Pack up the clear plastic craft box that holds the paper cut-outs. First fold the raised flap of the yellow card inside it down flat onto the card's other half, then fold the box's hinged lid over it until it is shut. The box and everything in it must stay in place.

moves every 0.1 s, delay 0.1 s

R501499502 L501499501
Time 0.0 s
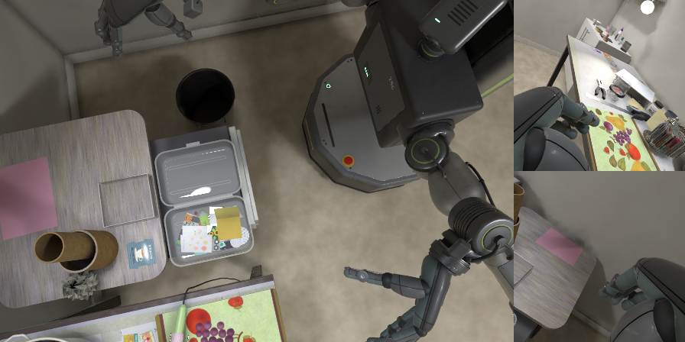C580 R452658343500600500402500479115t518487647i525624648m505625649r485625645l467623622e517667388 L549670218411543484479491597114t518513647i525376648m505376649r485375645l467377622e648690212

R501497502e501498499 L501496501e498499499
R501492501e501493499 L500491501e499493500
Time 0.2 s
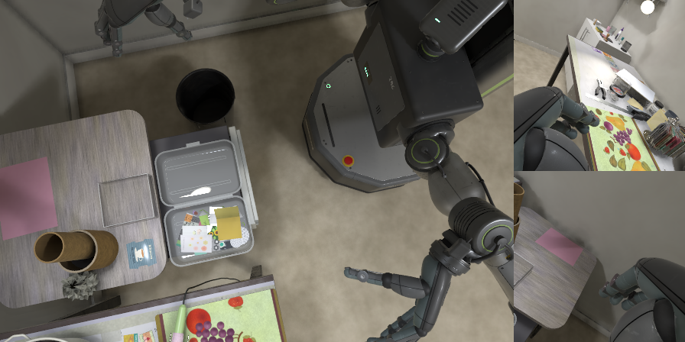C580 R452658343500600500402500479115t518487647i525624648m505625649r485625645l467623622e517667387 L549670218411543485479491597114t518513647i525376648m505376649r485375645l467377622e648690212

R502484502e500485499 L501483502e501484501
R502476502e503475499 L501475502e505473504
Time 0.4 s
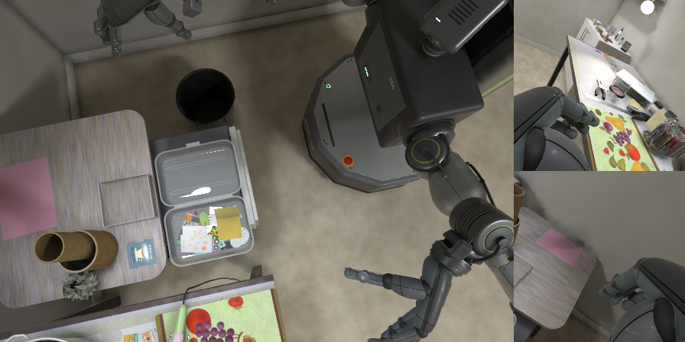C580 R452656343500600500402500479115t518487647i525624648m505625649r485625645l467623622e517666387 L549668218411543485479491597114t518513647i525376648m505376649r485375645l467377622e648689212

R501469501e511463499 L501468502e515461513
R501466501e515457499 L500465502e517457516
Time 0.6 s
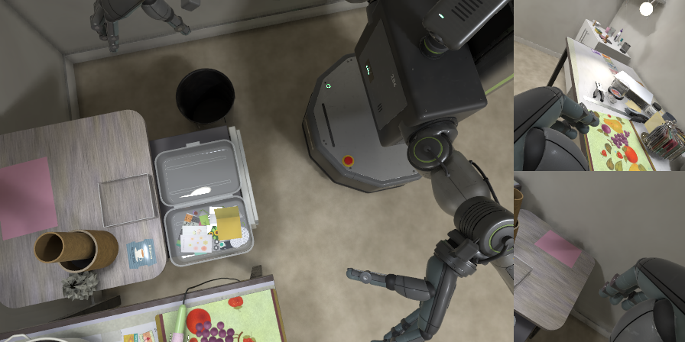C580 R452652343500600500402500479115t518487647i525624648m505625649r485625645l467623622e518662388 L549664218411543485479491597114t518513647i525376648m505376649r485375645l467377622e649685212

R501468502e509464499 L501467502e509463509
R501471502e502471499 L501470502e501471501
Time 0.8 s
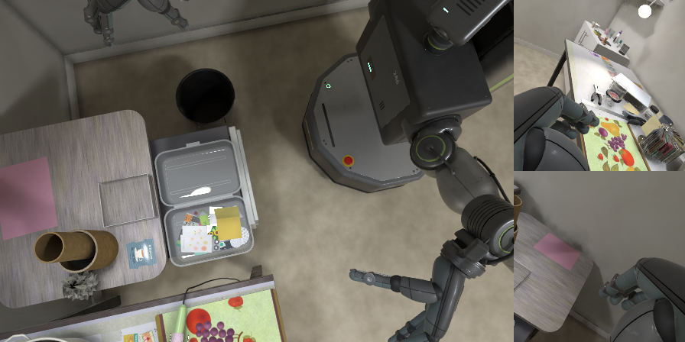C580 R452646343501600500402501479115t518487647i525624648m505625649r485625645l467623622e520655387 L549658218411543484478491597114t518513647i525376648m505376649r485375645l467377622e652678216

R500473501e501472499 L500471501e499473499
R500473501e500473499 L499472501e498474498
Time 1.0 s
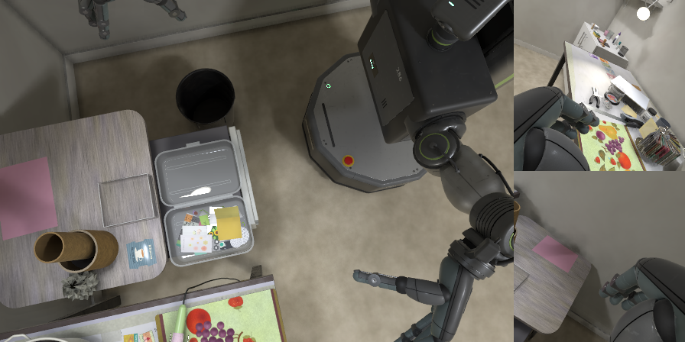C580 R452642343501600500402501479115t518487647i525624648m505625649r485625645l467623622e521649387 L549654218411544485478491597114t518513647i525376648m505376649r485375645l467377622e653672216

R502471501e500473499 L501471502e497474498
R502471502e499473499 L501471502e497474497
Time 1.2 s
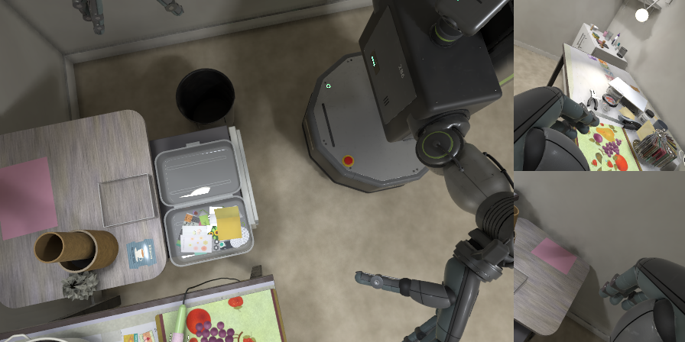C580 R452637343501600500402501479115t518487647i525624648m505625649r485625645l467623622e521645387 L549649218411544485479491597114t518513647i525376648m505376649r485375645l467377622e654667217

R501472501e500473499 L500471502e497474498
R501474501e496477499 L500472501e494477494
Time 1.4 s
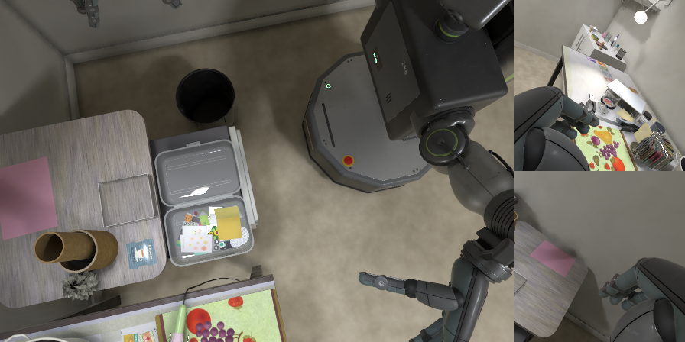C580 R452632343500600500402500479115t518487647i525624648m505625649r485625645l467623622e521640387 L549644218411543485478491597114t518513647i525376648m505376649r485375645l467377622e653663216

R501478502e487487499 L501477501e479490482
R501485502e488494499 L501484501e478498482
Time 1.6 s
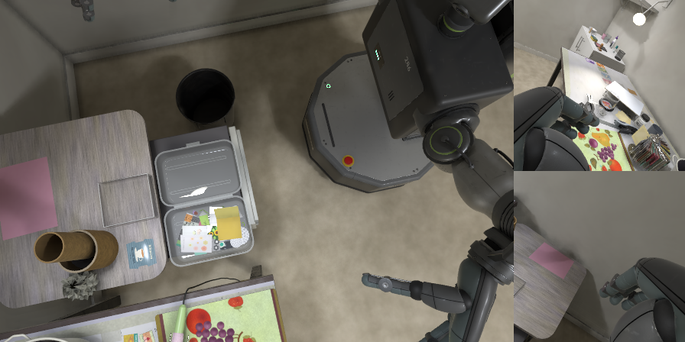C580 R452627343500600500402500479115t518487647i525624648m505625649r485625645l467623622e521636387 L549640218411543485479491597114t518513647i525376648m505376649r485375645l467377622e653658216

Le484502487
L500497501
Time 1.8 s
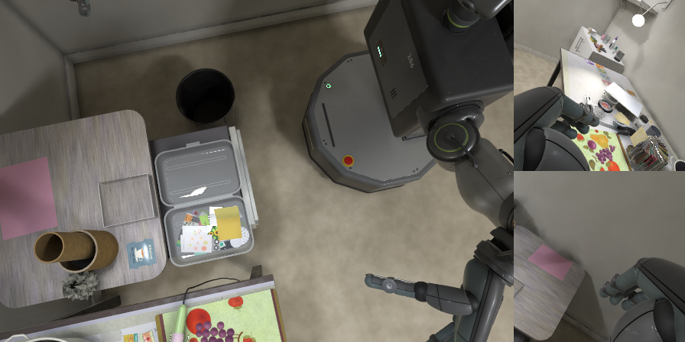C580 R451625343500600500402500479115t518487647i525624648m505625649r485625645l467623622e518635388 L549637218411543485479491597114t518513647i525376648m505375649r485375645l467377622e649657213

R503498502
hold
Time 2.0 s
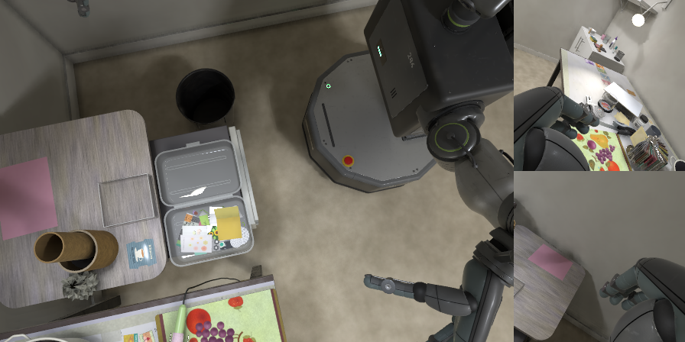C580 R451625343500600500402500479115t518487647i525624648m505625649r485625645l467623622e517635387 L549637218411544485479491597114t518513647i525376648m505375649r485375645l467377622e648658212

hold
hold
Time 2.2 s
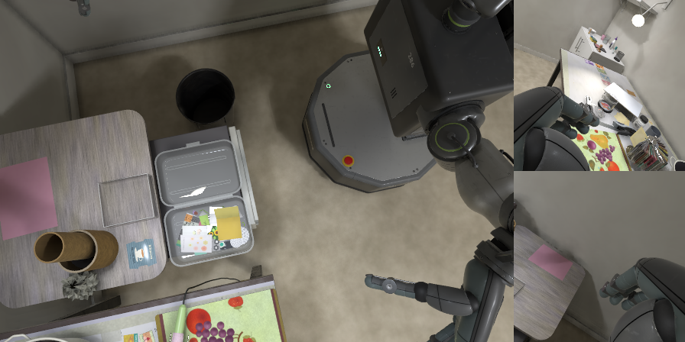C580 R452625343500600500402500479115t518487647i525624648m505625649r485625645l467623622e517634387 L549637218411543485479491597114t518513647i525376648m505375649r485375645l467377622e648658212

hold
Li499500500m500508500r500502500
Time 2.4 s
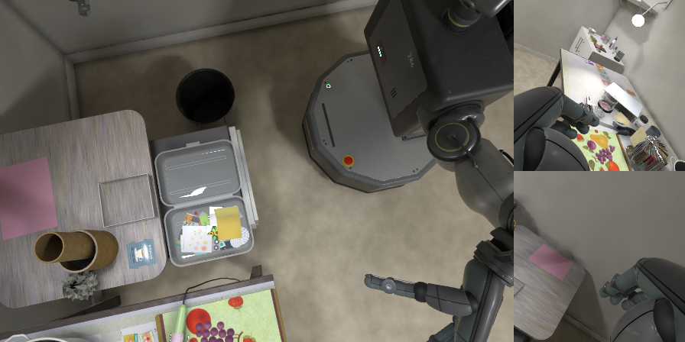C580 R452625343500600500402500479115t518487647i525624648m505625649r485625645l467623622e517634387 L549637218411543485479491597114t518513647i525376648m505375649r485375645l467377622e648658212

Li497500500m500531494r500523500l501509504
Li494500500m501559471r501561483l504542506
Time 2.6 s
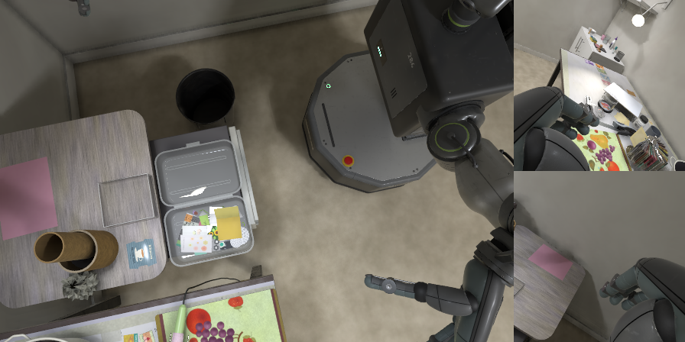C580 R452625343500600500402500479115t518487647i525624648m505625649r485625645l467623622e517634387 L549637218411543485479491597114t518513647i524376648m505382649r485377645l467377623e648658212

Li494500500m502559446r503571448l508571483
Lr502545439l507561453
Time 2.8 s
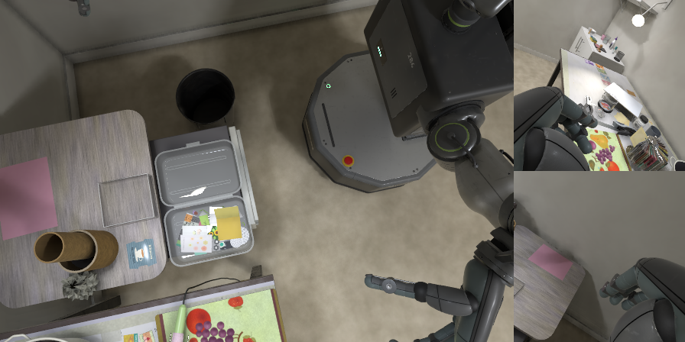C580 R452625343500600500402500479115t518487647i525624648m505625649r485625645l467623622e517634387 L549637218411543485479491597093t518513647i520377648m505427630r486424635l469408630e648658212

Lr501514461l504528447
Lm501502492r501501488l501505470
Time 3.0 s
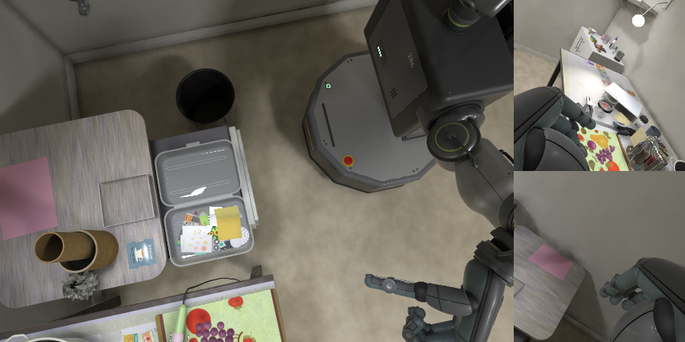C580 R452625343500600500402500479115t518487647i525624648m505625649r485625645l467623622e517634387 L549637218411543485479491597083t518513647i518377648m507447596r487452588l475454592e648657212

Lm501501493r501500497l500499489
Lr501500497l500499496
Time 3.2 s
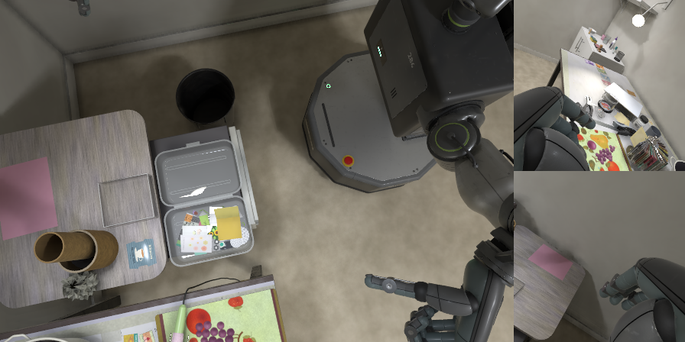C580 R452625343500600500402500479115t518487647i525624648m505625649r485625645l467623622e517634387 L549637218411543485479491597083t518513647i518376648m507448592r488453584l475455575e648657212

Ll500499497
L498500502498502499500r500500498
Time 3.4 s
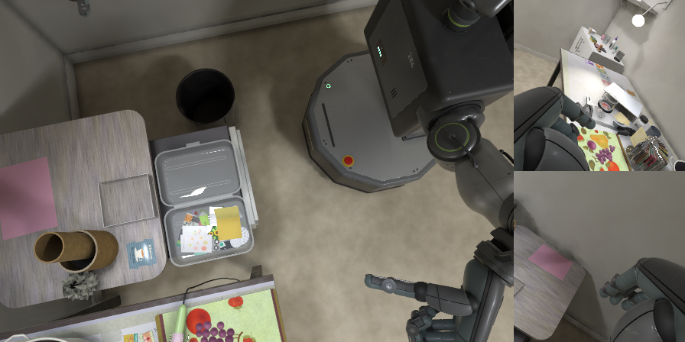C580 R452625343500600500402500479115t518487647i525624648m505625649r485625645l467623622e517634387 L549637218411543485479491597083t518513647i518376648m508449588r489453581l474454572e648658212

L493503501494505495500r500499498
L487507501491508491500e473516485
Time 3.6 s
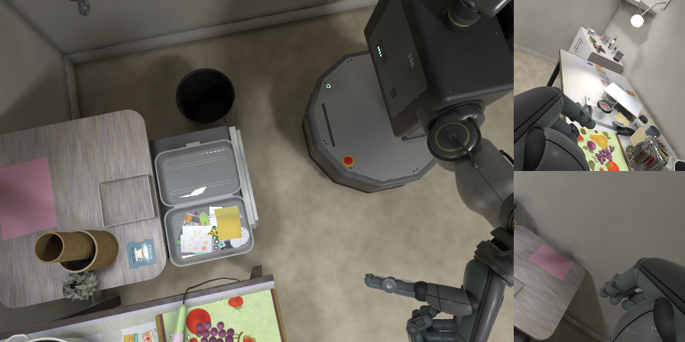C580 R452625343500600500402500479115t518487647i525624648m505625649r485625645l467623622e517634387 L549637218411544485480492598083t518513647i518376648m508449588r489453580l474454571e647658211

L483511502489510489500e481511490
L481512505487511488500t500498501i500502501e500499501
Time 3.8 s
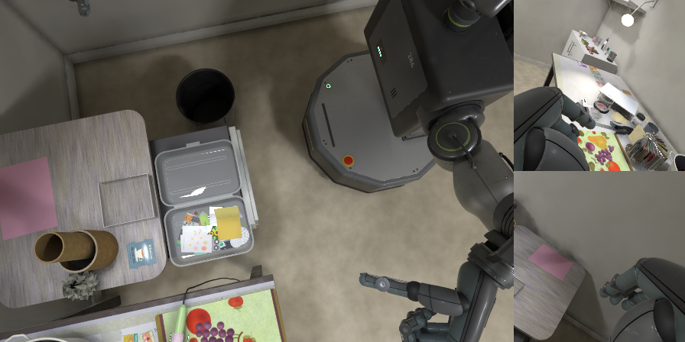C580 R452625343500600500402500479115t518487647i525624648m505625649r485625645l467623622e517634387 L547639218413547486483497598083t518513647i518376648m508449588r489452579l474454571e643661209

L480515507486512487500e504496503
L480516508486513487500e499500500
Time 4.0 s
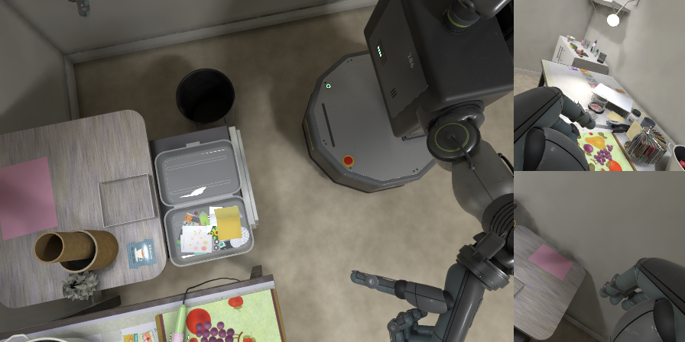C580 R452625342500600500402500479115t518487647i525624648m505625649r485625645l467623622e518634387 L543642219416553489491507599081t518512647i518377648m508449588r489452579l474454571e641662208

L478518508486514487500e492505496
L477521507486515487500e492504496
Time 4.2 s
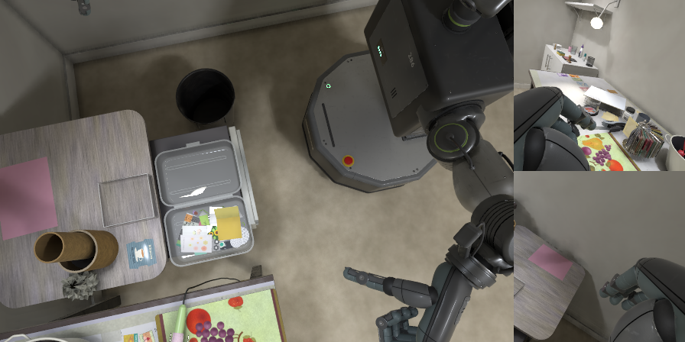C580 R452625343500600500402500479115t518487647i525624648m505625649r485625645l467623622e517634387 L540645220420559490499516599080t518511647i518378648m508449588r489452579l474454571e642661209

L477522508486516487500e493505496
L477524509486516487500e484513491
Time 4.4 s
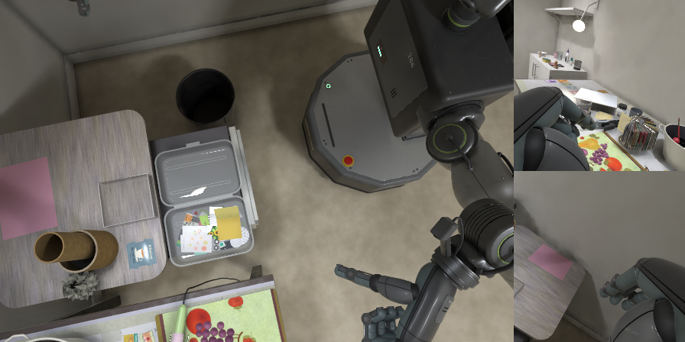C580 R452625343500600500402501479115t518487647i525624648m505625649r485625645l467623622e517634387 L536649221424565492510523597080t518511648i518378649m508449588r489452579l474454571e641662208

L477525511486516488500t500495501i500505501r500500499l500500499e476521486
L476528512487517488500t500499500i500501500l501500500e469527484
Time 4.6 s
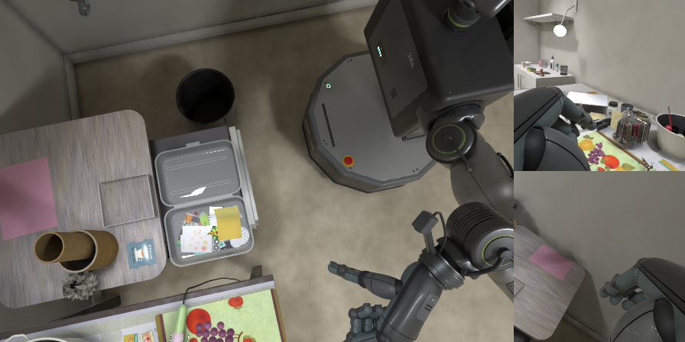C580 R452625343500600500402500479115t518487647i525624648m505625649r485625645l467623622e518634387 L533653222427568493518528594080t518511648i518378649m508449588r489452579l474454571e640663207

L476529512487517488500t500499500e470529485
L476530513487518489500e471529487
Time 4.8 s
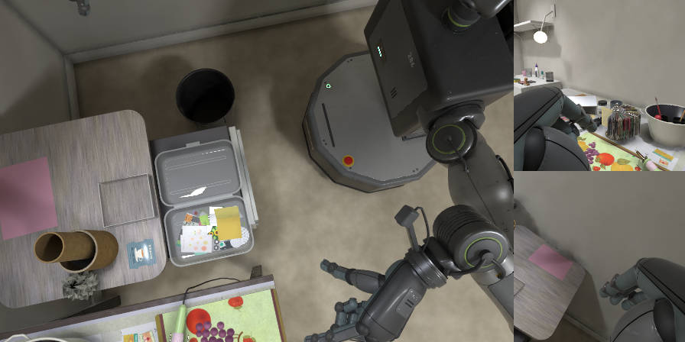C580 R452625343500600500402500479115t518487647i525624648m505625649r485625645l467623622e517634387 L528659224433574495532535588076t518509648i518381649m508449588r489452579l475454571e635667205

L477530514488518489500e475529489
L477532515488519490500i500502500e476528490
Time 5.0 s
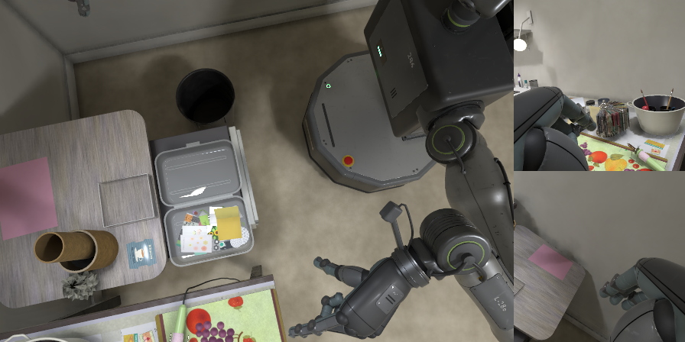C580 R452625343500600500402500479115t518487647i525624648m505625649r485625645l467623622e517634387 L524665226438578496543539581076t518508648i518379649m508449588r489452579l475454571e630671202

L478533516488519490500t499500500i500504501
L479535516488520491500t500499500i500502501
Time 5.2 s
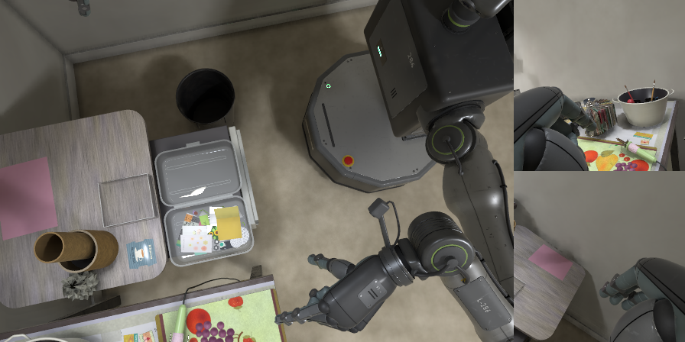C580 R452625343500600500402500479115t518487647i525624648m505625649r485625645l467623622e517634387 L521670228442582497554541573076t518508648i518381649m508449588r489452579l475454571e626676201

L479535517489520492500
L480536517489520492500
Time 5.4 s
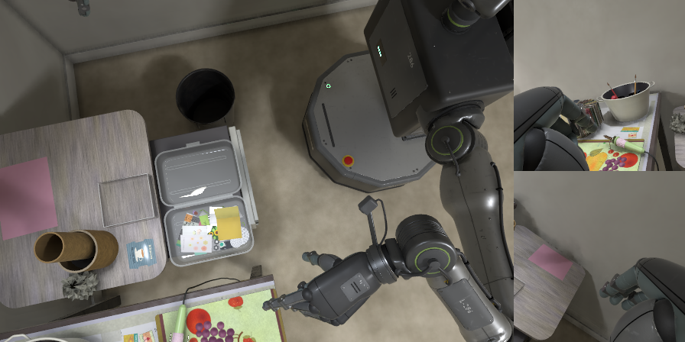C580 R452625343500600500402500479115t518487647i525624648m505625649r485625645l467623622e517634387 L517677231447585497565543563074t518508648i518382649m508449588r489452579l475454571e622681199

L480537517489521493500
L481538517489521494500t500498500i500501500
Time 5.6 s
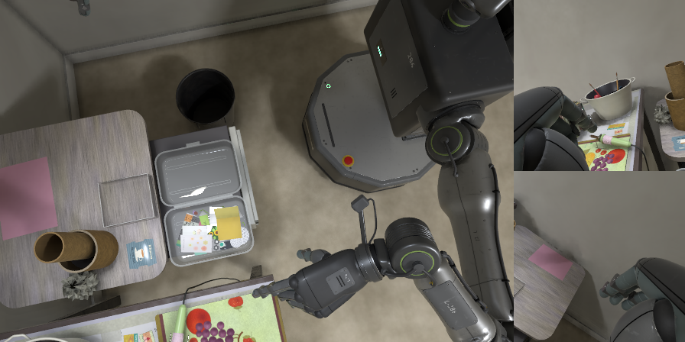C580 R452625343500600500402500479115t518487647i525624648m505625649r485625645l467623622e518634387 L514683234451587498574543552074t518507648i518382650m508449588r489452579l475454571e619686198

L483538518489521495500t500497500
L484539519489521495500t500487502i500511502m500500498r499500498l500500498
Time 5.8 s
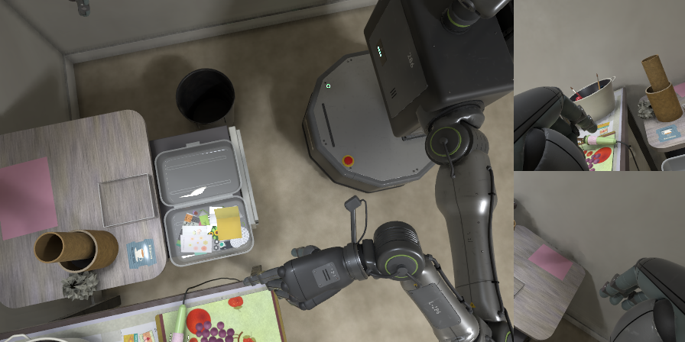C580 R452625343500600500402500479115t518487647i525624648m505625649r485625645l467623622e517634387 L510690236454589498581543539072t518506648i518383650m508449588r489452579l475454571e616691197

L485539520489522496500t500499500i500500499m500499500r499500500l499500500
L485539519489522497500t500496501i500503501
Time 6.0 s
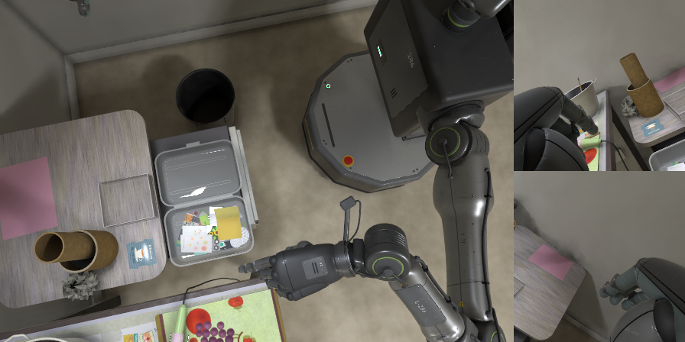C580 R452625343500600500402500479115t518487647i525624648m505625649r485625645l467623622e517634387 L508695239455589498585543530067t518502649i518386650m508449588r488452578l475454570e613698197

L486539519489522498500t500506499i500494499r500500501l500500501
L487539519489522499500t500501499i500500499m500500501
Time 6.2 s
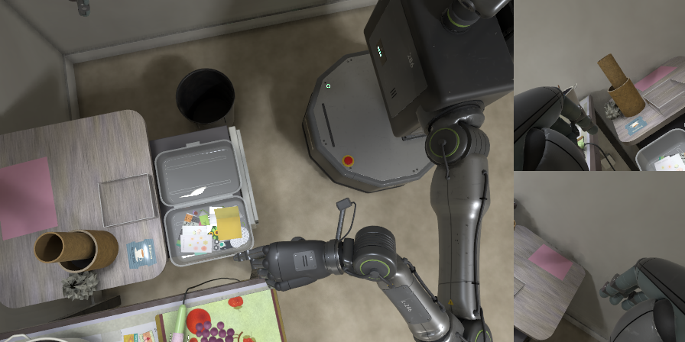C580 R452625343500600500402500479115t518487647i525624648m505625649r485625645l467623622e517634387 L505704243457590497590543512065t518500649i518386650m508448588r488452578l474454571e610705197

L489539519488522500500t500496500i500504500m500500499r500500499l501500499
L490539519488521501500t500502499i500497499m500501500r501500500l501500500
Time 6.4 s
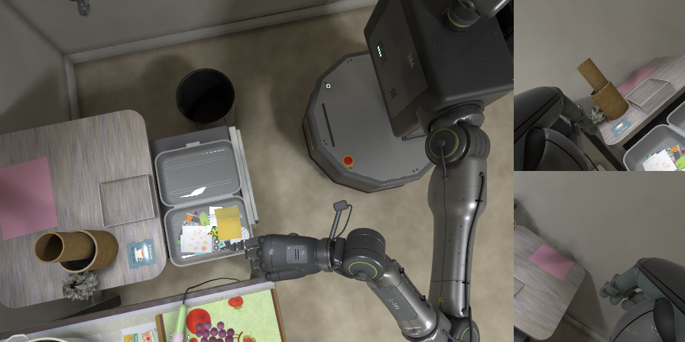C580 R452625343500600500402500479115t518487647i525624648m505625649r485625645l467623622e517634387 L503709245458590497591543501068t518503649i518385650m508448588r488452579l474454571e607712198

L491539519488521502500t500501499i500499499r500500501
L492538519488521502500t500500499i500502499m500500501r500500501
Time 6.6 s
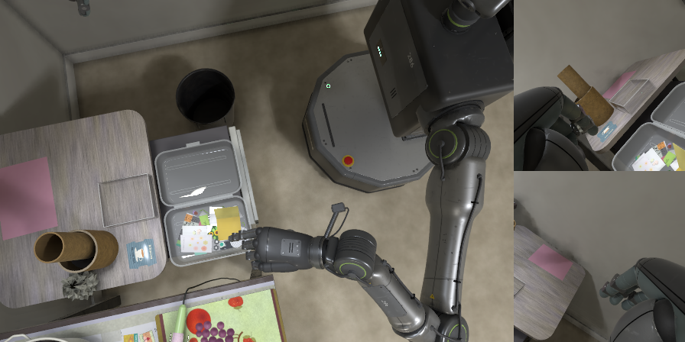C580 R452625343500600500402500479115t518487647i525624648m505625649r485625645l467623622e517634387 L501717249456590495589542483067t518501648i518385650m508448588r489452578l475454571e605719198

L493537518488521503500t500489501i500511501m500500498r500500498l500500499
L494535517488521504500t500499500i500502500m499500500r500500499l500500501
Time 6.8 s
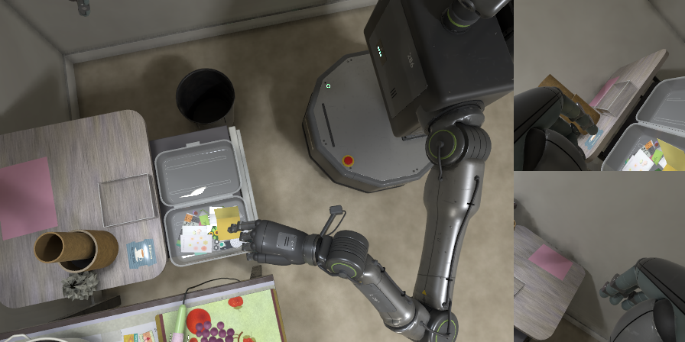C580 R452625343500600500402500479115t518487647i525624648m505625649r485625645l467623622e518634387 L499724252455589494585542469064t518500648i518388649m508448588r488452579l475454571e604727200

L494534517487520505500t500501500m500500501l500500501
L494531517487519506500r500500501l500500501
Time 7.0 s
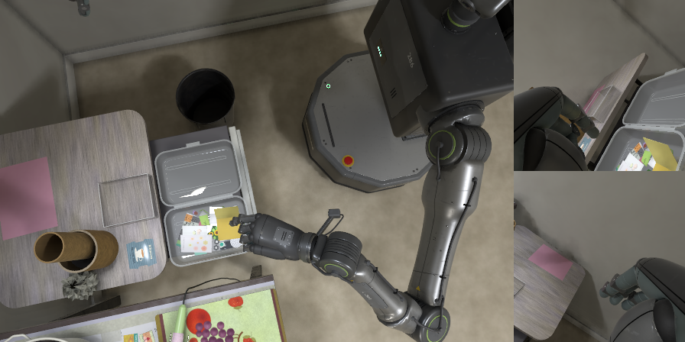C580 R452625343500600500402500479115t518487647i525624648m505625649r485625645l467623622e518634387 L498730254452587494580541456059t518497648i518391650m507448588r488452578l475454571e603735202

L493529516487518507500
L493526515488517507500
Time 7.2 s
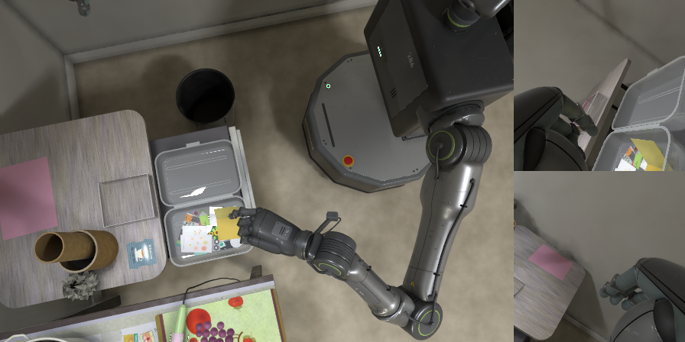C580 R452625343500600500402500479115t518487647i525624648m505625649r485625645l467623622e518634387 L497735257448585492573540444062t518499648i518389649m508448589r488452578l474454571e602742204

L492523514489516507500
L492517512491513507500
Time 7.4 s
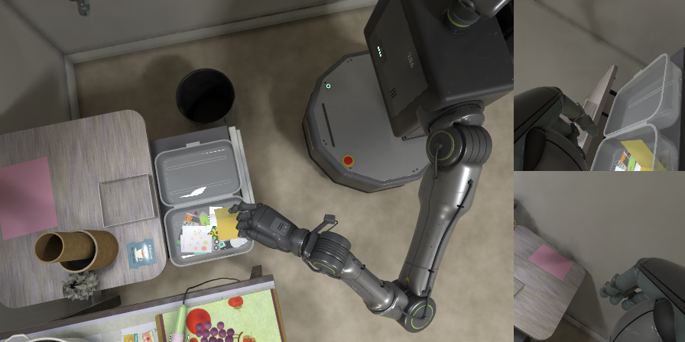C580 R452625343500600500402500479115t518487647i525624648m505625649r485625645l467623622e518634387 L496739259445583492567538437063t518499648i518389649m508448589r488452578l474454571e601748207

L494510507
hold
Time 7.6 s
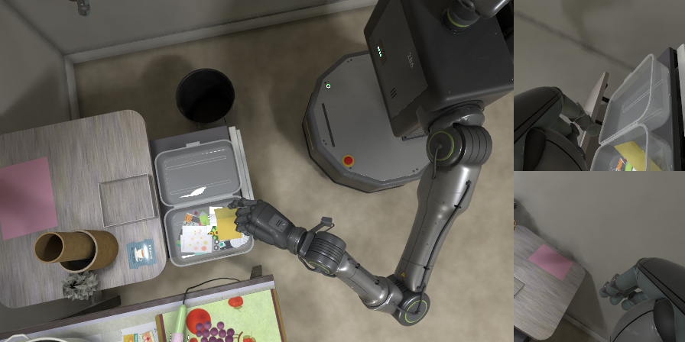C580 R452625343500600500402500479115t518487647i525624648m505625649r485625645l467623622e518634387 L494743261440579492558537428063t518499648i518389649m508448589r488452578l474454571e600754210

hold
L501499501500501500500
